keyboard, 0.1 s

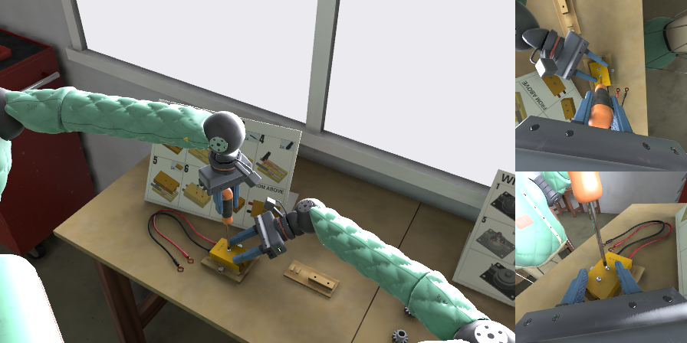R -44 945 791, -89 40 -20, -22 0 98, 50. L -62 790 797, 0 100 0, -84 0 -54, 29. Base. Camera 1858, 1 65 76, 100 -1 0

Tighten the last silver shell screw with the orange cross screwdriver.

L> d1 r1 w2 q13 x9
